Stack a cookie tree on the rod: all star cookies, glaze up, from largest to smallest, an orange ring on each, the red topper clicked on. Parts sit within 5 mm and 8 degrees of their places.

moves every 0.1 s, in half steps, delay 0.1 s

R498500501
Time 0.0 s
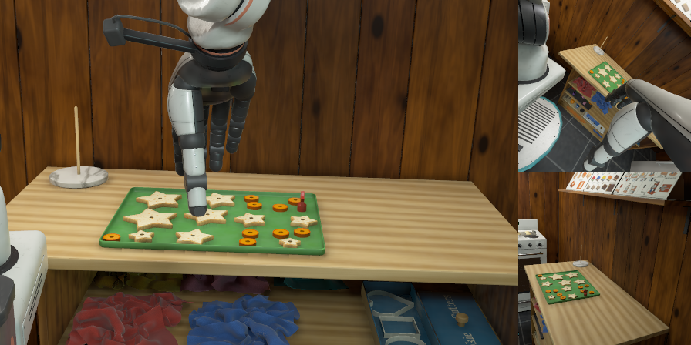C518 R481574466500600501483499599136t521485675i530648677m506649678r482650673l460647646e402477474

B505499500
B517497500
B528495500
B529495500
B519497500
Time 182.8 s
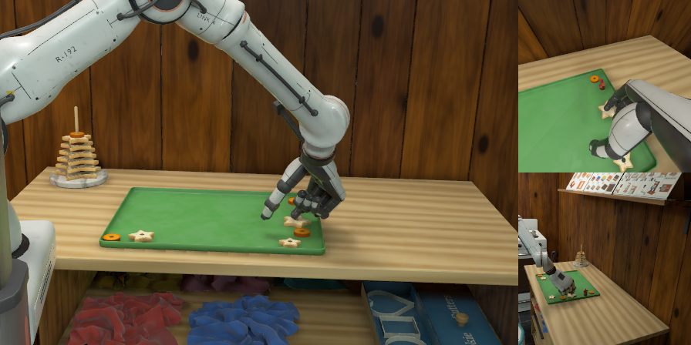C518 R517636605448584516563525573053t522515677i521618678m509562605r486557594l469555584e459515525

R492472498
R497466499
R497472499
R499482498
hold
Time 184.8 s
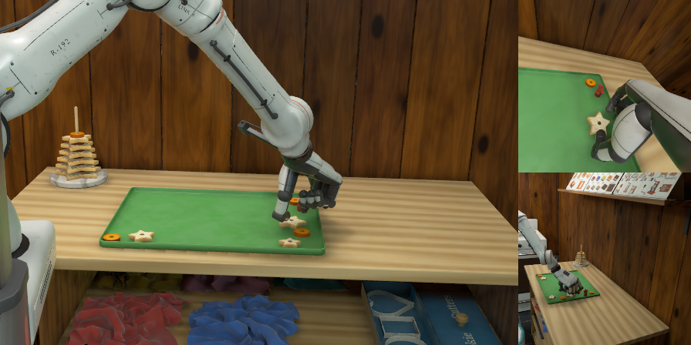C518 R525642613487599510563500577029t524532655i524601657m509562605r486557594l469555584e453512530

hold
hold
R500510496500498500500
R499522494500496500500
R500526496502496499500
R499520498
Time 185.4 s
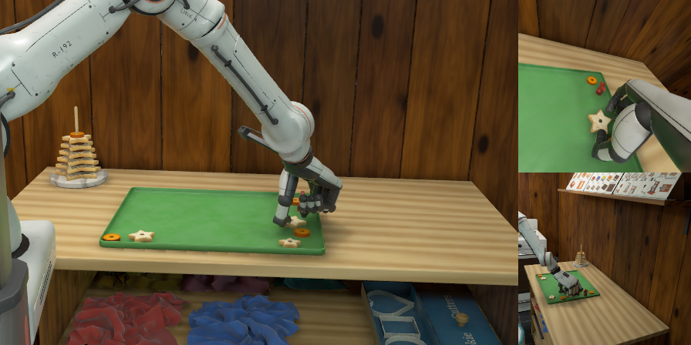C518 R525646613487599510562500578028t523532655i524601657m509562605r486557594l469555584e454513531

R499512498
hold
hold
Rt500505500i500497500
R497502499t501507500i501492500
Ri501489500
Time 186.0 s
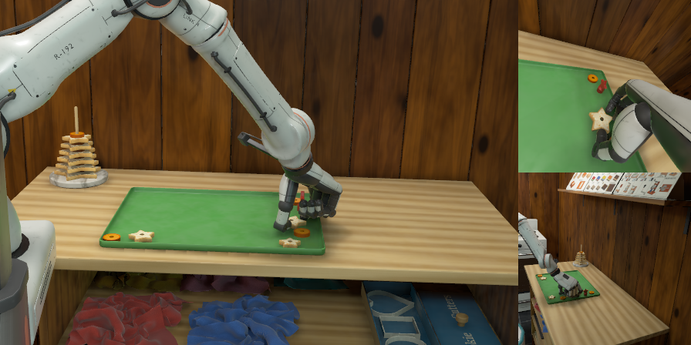C518 R525648613487599511562500579024t524535654i524599656m509562605r486557594l469555584e455515531

Ri500495500
Rt500499500i500500499
Rt500503499i501498498m500500497r500501497l501500498
Rt500506498i501495497m500500495r500500496l501501496
Ri501494498r500500496
R499496498t501507499i501493498m500500495r500500496l501501496
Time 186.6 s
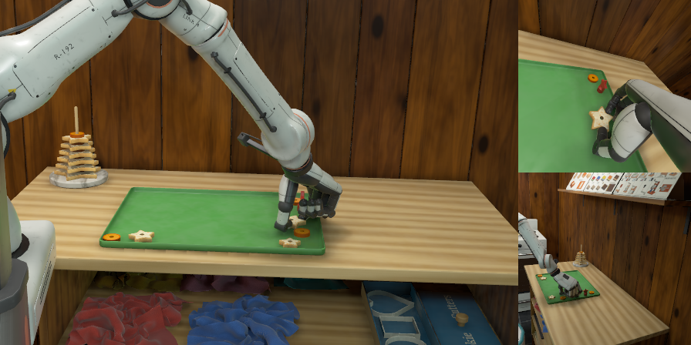C518 R525648613487599511562500579019t524538654i524595655m509562601r486557590l470556581e455515531

R499488498m500500496r500500496l501501497
R499476498t501506499i501494499m500500496r499500496l501501497
R497466499t500503499i500497499m500500496r499501496l500501497
R492464503500498500500t500502499i500498499m500500496r500501496l500501497
R481466507m500501497l500501497
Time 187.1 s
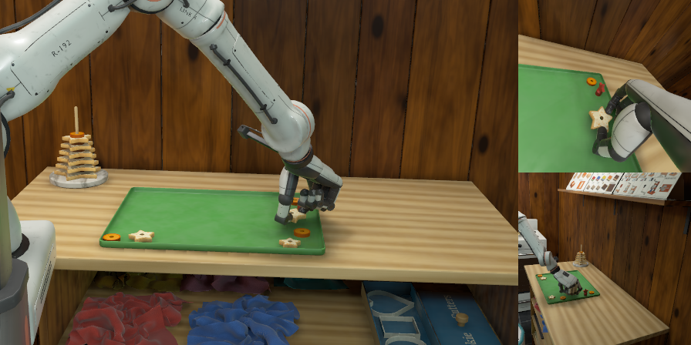C518 R525643613487599511562499579019t524538654i524594656m509562594r486558584l470558576e453513530

R464464518497494499500t500503499m500501498r500502498
R444462528497490499500i500497499r499502499
R429462537500486500500t500504499i501496499m500501498r499502499
R419460544500484500500t500505499i501495499r499502498l500500499
R412460548498484501500t500506498m500501498
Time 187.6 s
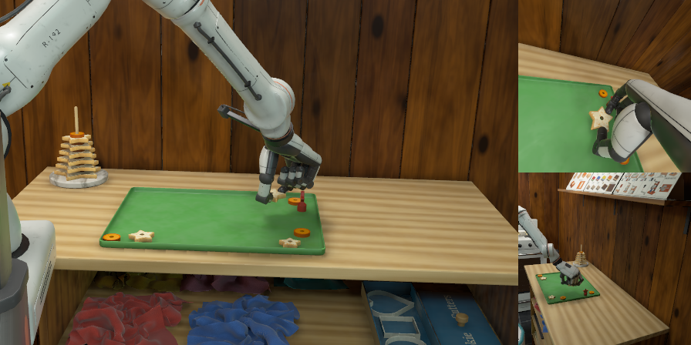C518 R511634620487599509555500584020t524538654i524594656m509563591r486560581l469559574e446506531

R408460548498482501500t501507498i501494498l500501499
R408462548500482500500i501493498
R408462548500482500500t501508498
R410464549498482501500
R410464549498484501500m500500499
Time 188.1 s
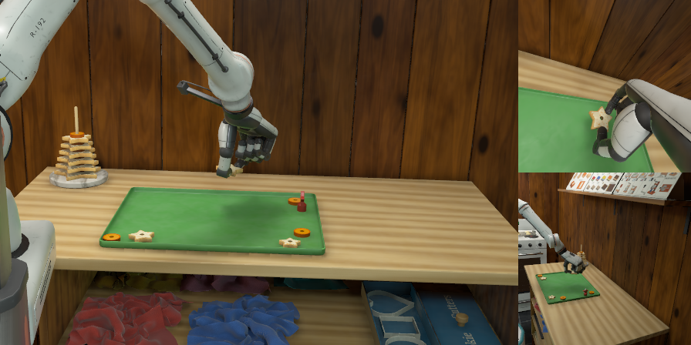C518 R487623634487599506541500591020t524538654i524594656m509564590r485561580l469560573e434499533

R408464548500484500500
R406462550500482500500
R408464548501482502500
R409464550501484502500
R408466548500484500500
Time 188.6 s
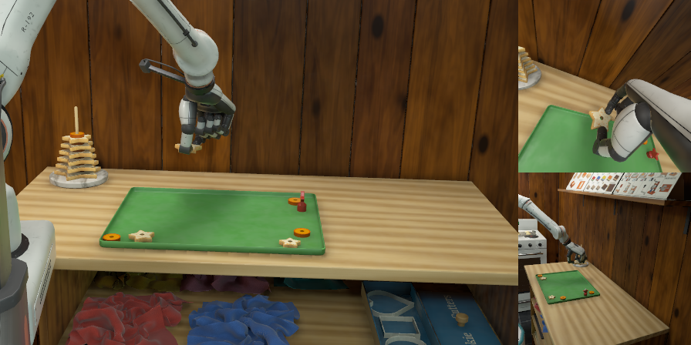C518 R463614647487599503526501597019t524539655i524594656m509564589r485561580l469560573e424496535

R406466550500482500500
R410466549500484500500
R408466548501484502500
R406468550501484502500
R408468548500484500500
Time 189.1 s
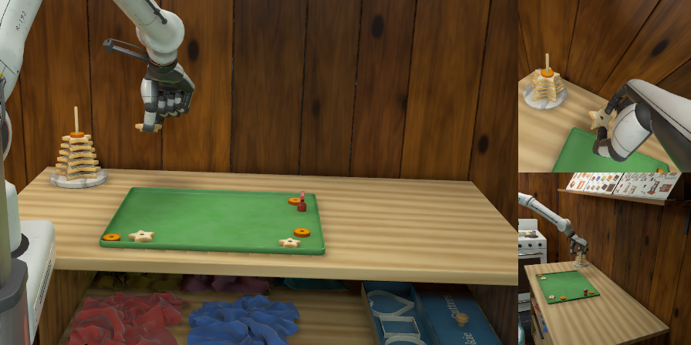C518 R438606661487599500511501599019t524539655i524594656m509564589r485561580l469560573e416495539

R406470550500484500500
R408470548503486501500
R408472548503486501500
R408474548500486500500
R409480550500488500500
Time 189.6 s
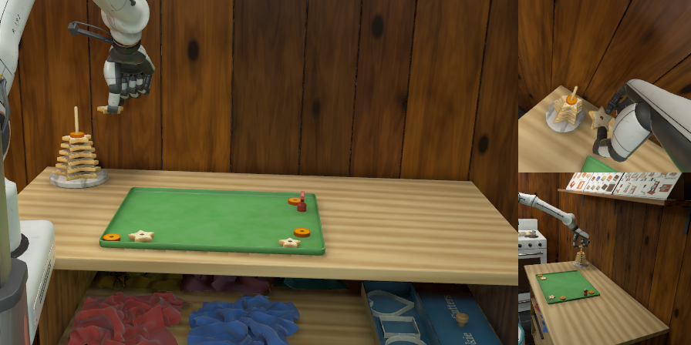C518 R412599675489599498496502600019t524539655i524594656m509564589r485561580l469560573e408499546

R412486548503490501500
R422490542503492501500
R439496531
R459500521
R476502510
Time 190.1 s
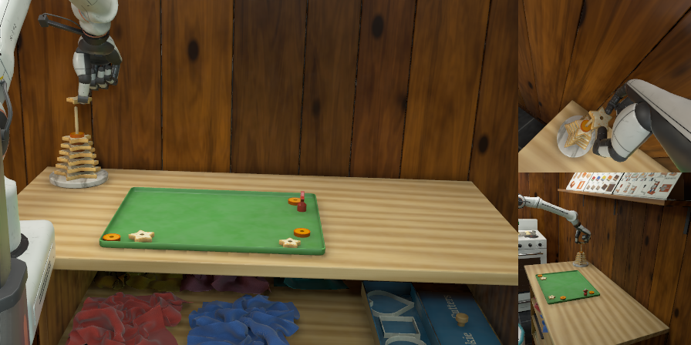C518 R392597686489599496489502599019t524539655i524594656m509564589r485561580l469560573e401506554

R490500504
hold
hold
R501498497501500502500
hold
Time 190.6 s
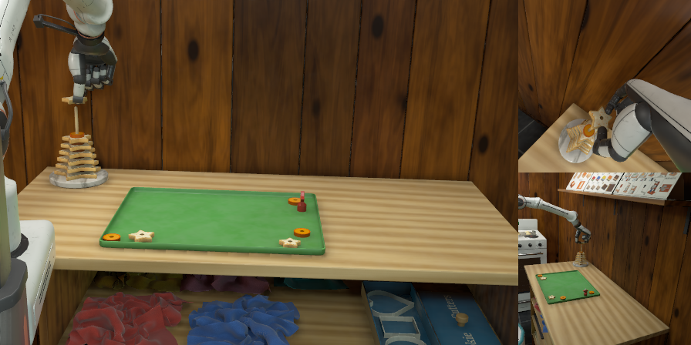C518 R390597687489599497489501599019t524539655i524594656m509564589r485561580l469560573e400507555

hold
hold
hold
R501498497
R502498496
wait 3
R502500496
R503502493
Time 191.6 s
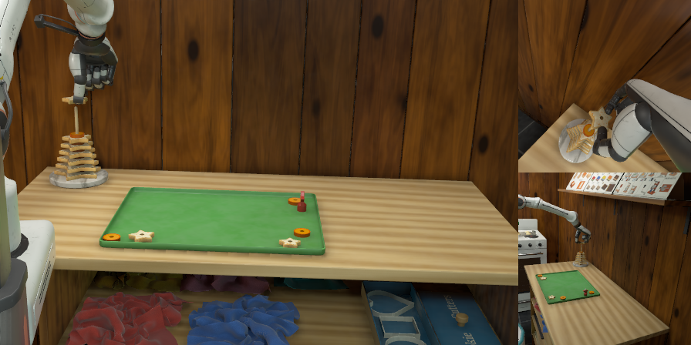C518 R390597687488599498489501599019t524539655i524594656m509564589r485561580l469560573e400507555

R501506494
R500512496
R501518497
R501522497
R501534497
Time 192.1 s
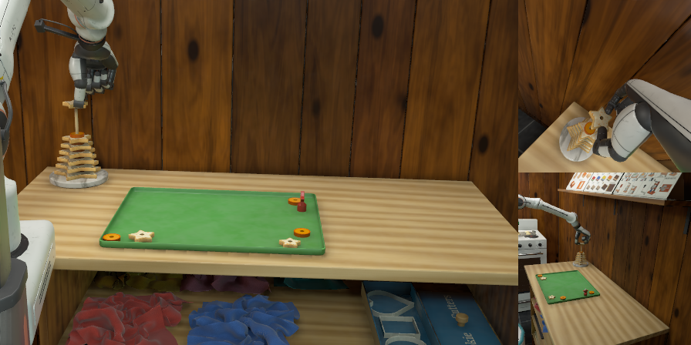C518 R390600686488599497489501599019t524539655i524594656m509564589r485561580l469560573e400507555

R501548497
R501556497
R501556497
R501542497
R501524497
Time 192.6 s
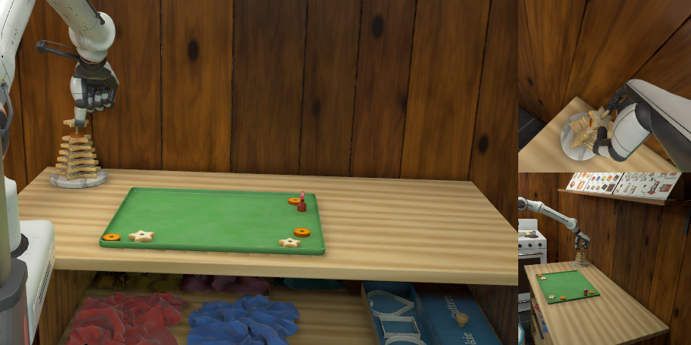C518 R390613686488599497489502599019t524539655i524594656m509564589r485561580l469560573e400511558

R501508497
hold
hold
Rt501505498i501494498
Rt500502499i500498499
Rt500499500i500501500
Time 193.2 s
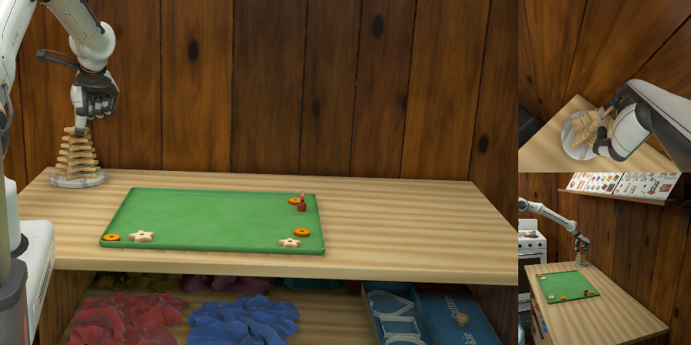C518 R390617686488599497489501599019t524539655i524594656m509564589r485561580l469560573e400512559

Rt499499500i500501500
Rt499498500i500502500
Rt500497500i500502500
Rt499495500i499504500m500499503r500499502l500499502
Rt499497500m500499508r500498506l500500504
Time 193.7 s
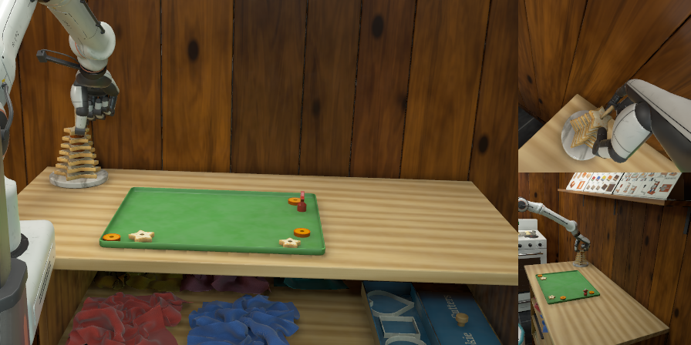C518 R390617686488599497489501599023t524536654i524597657m509564589r485561580l469560573e400512559

Rm500499508r500498505l500498505
Rm500500509r501496506l502497508
R499496498m500499508r501497505l502497505
R503486498m500499507r500498505l501498504
R512474500l500500503
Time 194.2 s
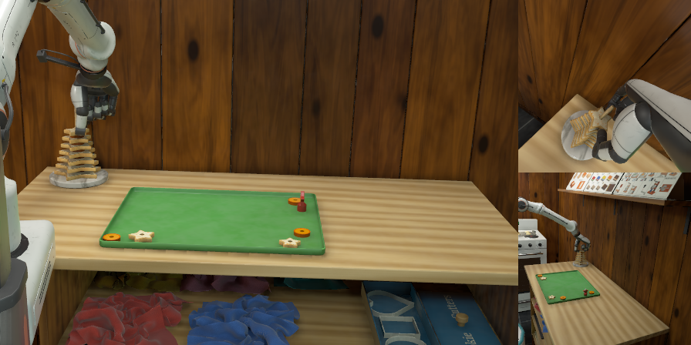C518 R390617686488599497489501599027t523533654i523600657m509562601r486556589l470556581e400512559

R529470501m500500502r500500502
R544474498r500501502
R558484487r500501502l501500501
R566496473498498501500
R579506457
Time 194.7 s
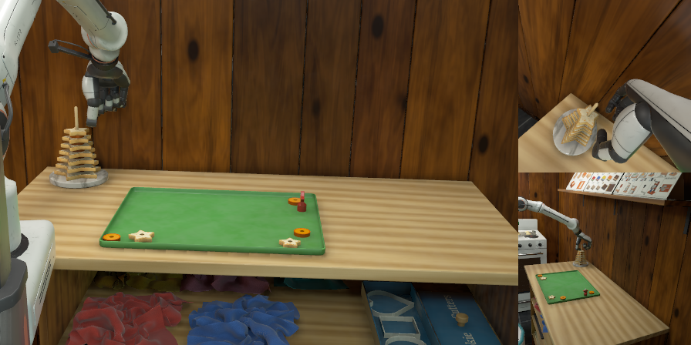C518 R399611685488599498489501599027t523533654i523600657m509562605r486556593l470556584e404510557

R589510446499500503500
R594514439
R594514439499500503500
R591516438497500502500
R591518438497498502500
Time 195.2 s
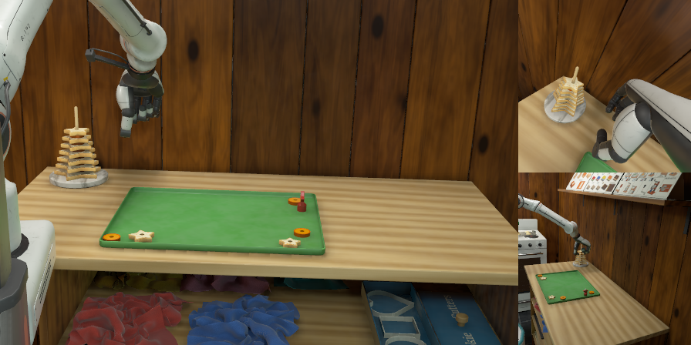C518 R423614672487599498489501599027t523533654i523600657m509562605r486557593l470556585e414505551

R590518437497498502500
R593518437497500502500
R591518438
R590518437497500502500
R591518434
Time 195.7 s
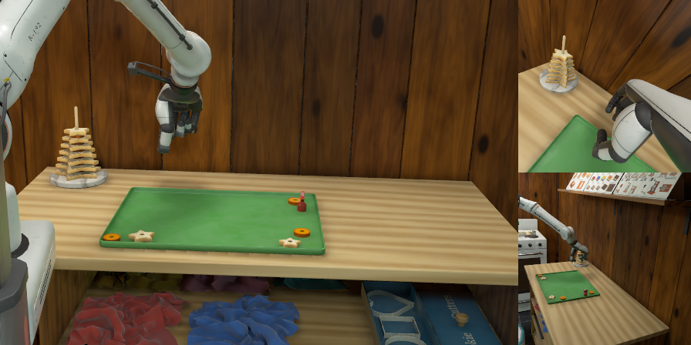C518 R448619655485599496488502599027t523533654i523600657m509562605r486557593l470556585e425504545

R590518436499498503500
R590520436
R590520437497500502500
R591520434497500502500
R591518434
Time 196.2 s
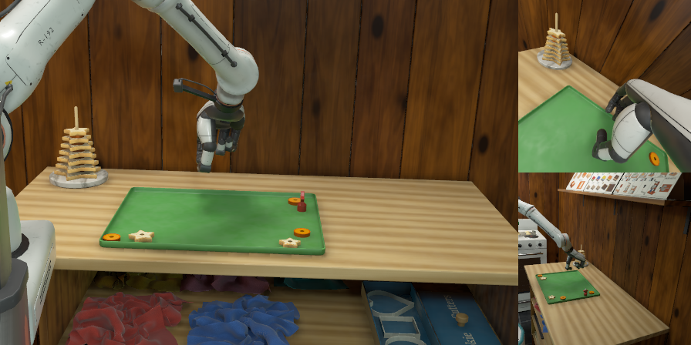C518 R473625638482598496487502599027t523533654i523600657m509562605r486557593l470556585e437506540

R591520434498500501500
R588520438497500502500
R588522438
R588522438498500501500
R585522440498500501500
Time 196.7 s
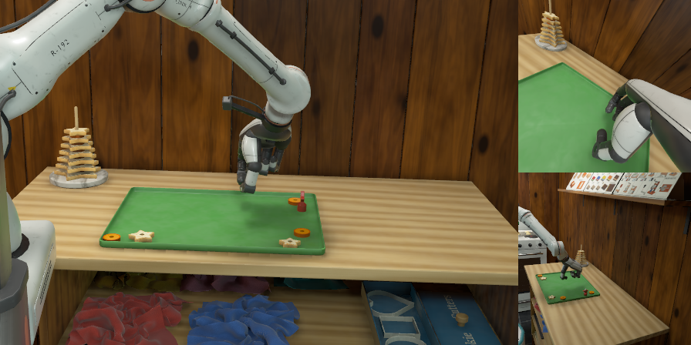C518 R497631621480598494487503599027t523533654i523600657m509562605r486557593l470556585e451514535

R580522443498500501500
R570520449498500501500
R566520454
R559522458
R552522463500500500500
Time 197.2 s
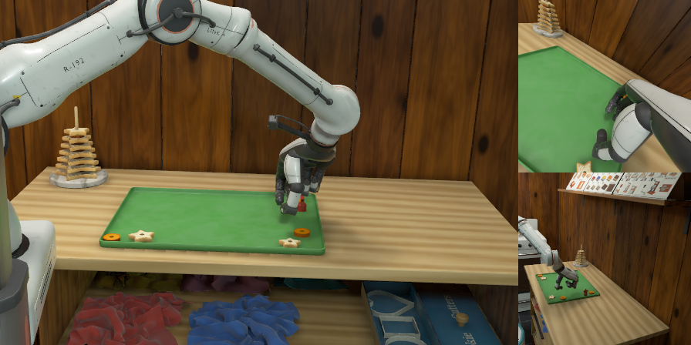C518 R518637607479597494487503599027t523533654i523600657m509562605r486557593l470556585e463525530

R541520472
R526518481
R509510492
R501502497
hold
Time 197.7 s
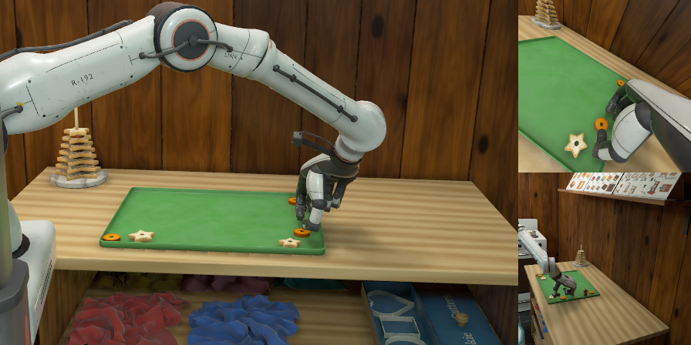C518 R528642600478597494487503599027t523533654i523600657m509562605r486557593l470556585e469534528

hold
hold
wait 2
R496498500
hold
hold
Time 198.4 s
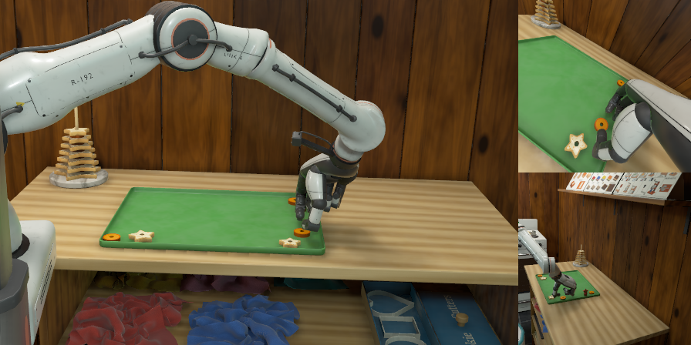C518 R528642601478597494487503599027t523533654i523600657m509562605r486557593l470556585e469534528

hold
R496510498
R495522496498500501500
R495526496
R497520499
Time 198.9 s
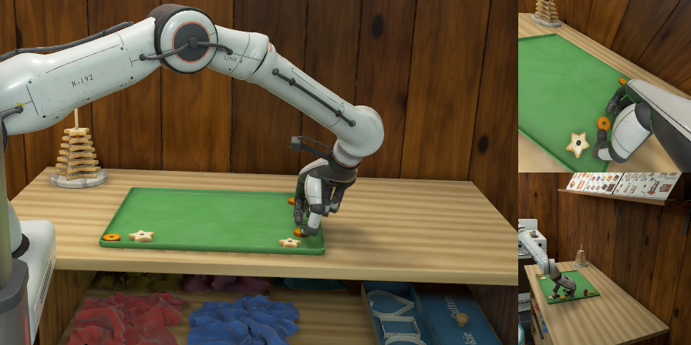C518 R527645600478597493487504599027t523533654i523600657m509562605r486557593l470556585e469535528

hold
R497502499
hold
hold
Rt501507500i500495500
Rt501513500i501489500
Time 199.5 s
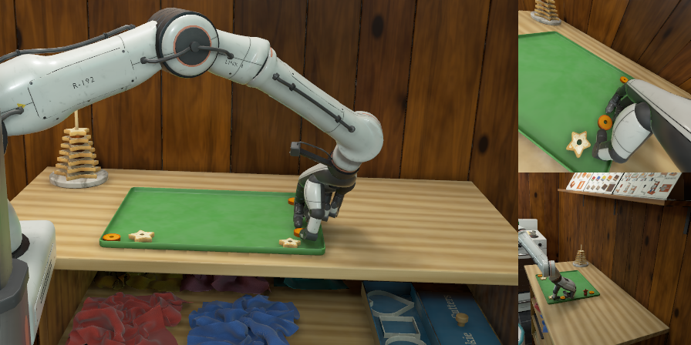C518 R527647600478597493487504599026t523534654i523600656m509562605r486557593l470556585e470536528

Rt501512500i501488500
R499500498i501489500
Rt500496499i500499499
Rt500499497i501497497m500500497r500501497l500500497
Rt500503497i501496497m500499495r500500496l501500496
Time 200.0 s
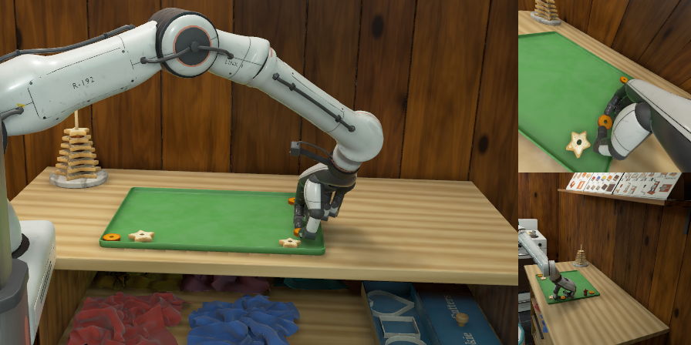C518 R527647600478597493487504599016t524540655i524592657m509562605r486557593l470556585e470536528

Rr500500496
Rt501507499i501494499m500500495r500500496l501501496
Rm500500495r500500496
Rr500501496l500501497
Rt501507498m500500496r500501496l500501497
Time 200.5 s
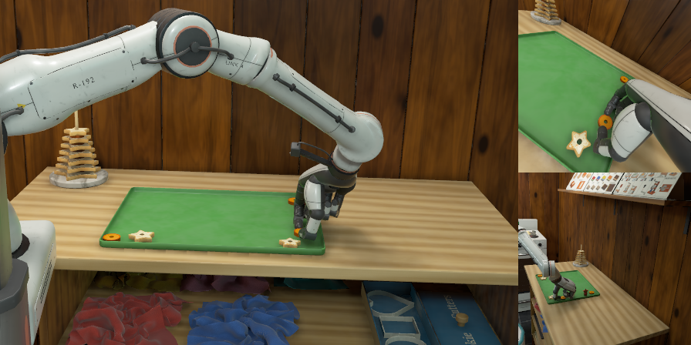C518 R527648600478597493487504599015t524540654i525591656m509561597r486557586l470557578e470536528

R497496499m500500496r500501496l500501497
R497492499
R497482499t501506498m500501496r499501497l500501497
R499468498t500503499i500496499r499502498
R494462501i500497499m500502499r499502499
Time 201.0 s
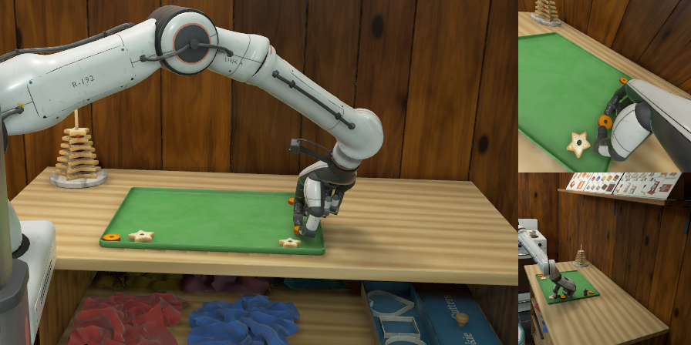C518 R527645600478597493487504599015t524540655i525591657m509562591r486558581l469559574e469535528

R485464507m500501502r500502501l501500501
R468466517r500501502l501499502
R448466530m500500502r500500502
R426462544
R416460550497500499500t501504498i501496498r500500499
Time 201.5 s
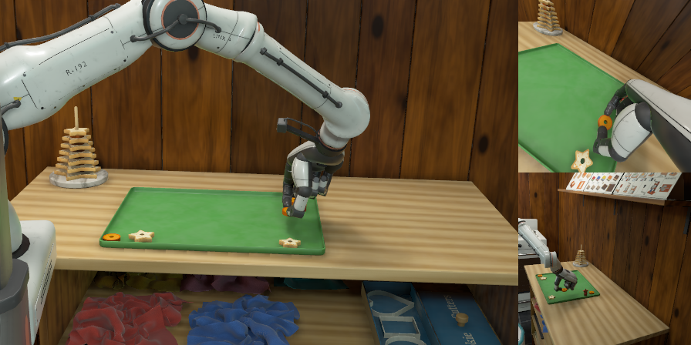C518 R519636605478597493487504599016t524540655i524591657m509563593r486560583l470558575e464526529

R409460555t501505498m500500498l500501499
R409462555i501495498r499501497l500501498
R408464553t500506498m500501497l500501498
R406464557500500500500t501507498i501494498r500501498
R406464557r500501499
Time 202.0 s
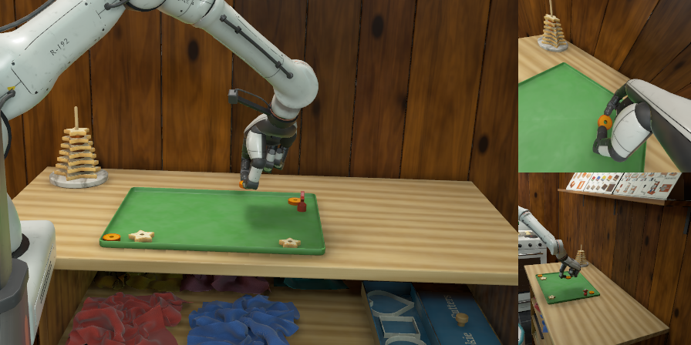C518 R494626620479597492487506599016t524540655i525591656m509564590r485560580l469559573e450512534

R403464556498500501500t501508498i501493498l500500499
R406466554
R404466558
R406466557500500500500
R408466553
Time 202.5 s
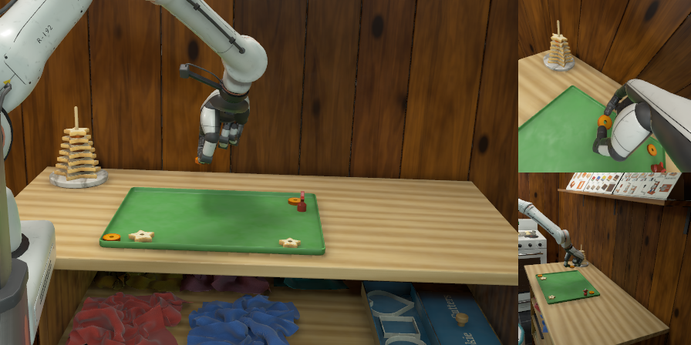C518 R469617636479597490487507599016t525540655i525591657m509564589r486561580l468559572e436504538

R405466555500500500500
R405468555
R407468556500502500500
R406466557
R405468555500500500500
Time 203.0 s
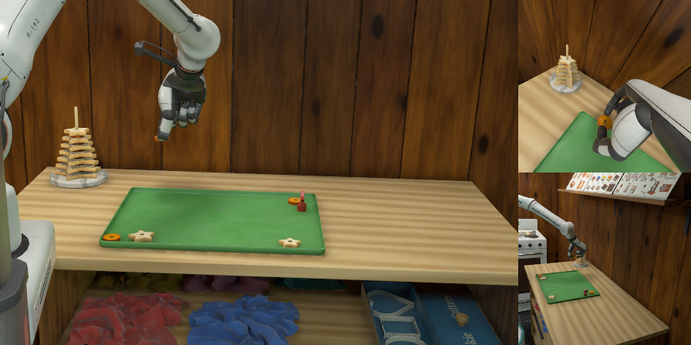C518 R444609652479597489488509599016t525540655i525591657m509564589r486561580l468559572e424501542

R405468555
R406470557
R406470557500500500500
R406472554
R403472556501502502500
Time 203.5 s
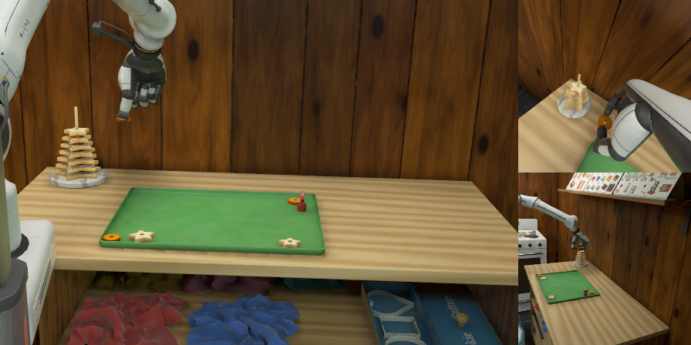C518 R418601667479597487488511599016t525540655i525591657m509564589r486561580l468559572e414502548

R407476556
R406478557
R416484550500500500500
R426490544
R446498531
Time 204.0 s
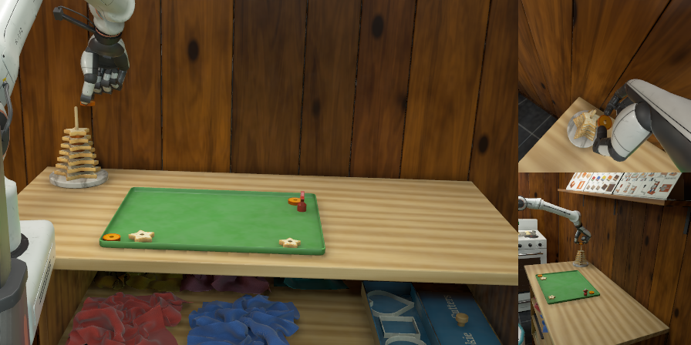C518 R393596682479597486489512599016t525540655i525591657m509564589r486561580l468559572e405509556

R465502520
R481502512
Rt500505498i501495498m500500499
Rt499503498i500496498m500500501l501500501
Rm500499502r500499502l501499502
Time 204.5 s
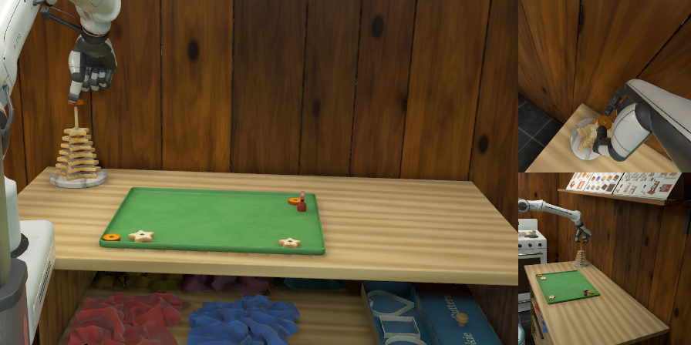C518 R386597687479597486489511599016t525540655i525591657m509564589r486561580l468559572e401514561

R501498497m500499503
Rm500499503r500499502l501499502
hold
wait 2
R502498496
hold
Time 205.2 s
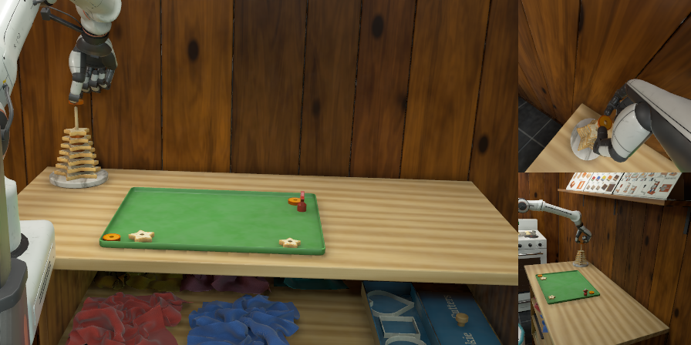C518 R386597686479597487489511599016t524540655i525590657m509563593r486560582l469558575e401514560

hold
hold
R499500498
R498502497502500499500
R498506497
R498508497
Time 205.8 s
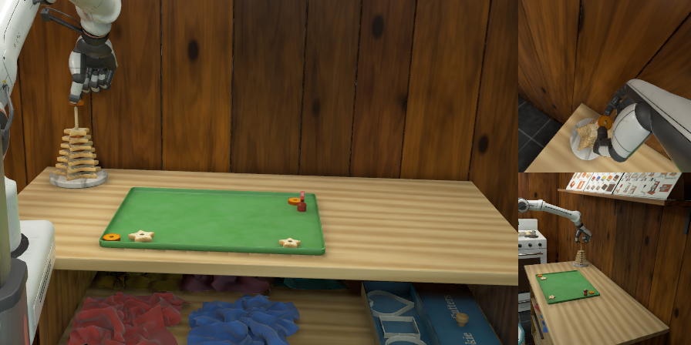C518 R386598686479597487489511599016t524539655i525590657m509563593r486560582l469558575e401513560

R499514498
R499520498
R501532497
R502542499
R501546497
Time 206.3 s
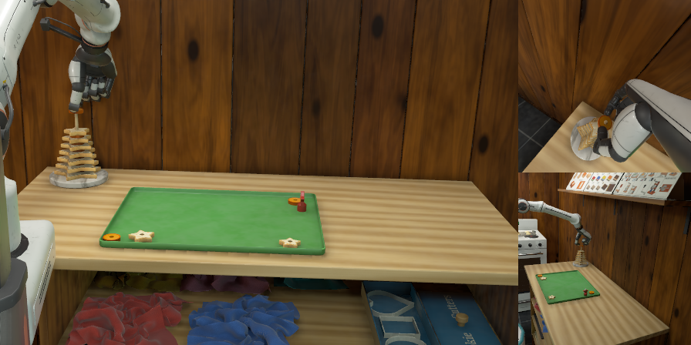C518 R386604686479597487489511599016t524539655i525590657m509563593r486560582l469558575e401514561

R501544497
R501530497t501504499r500500501l501500501
R501518497
hold
hold
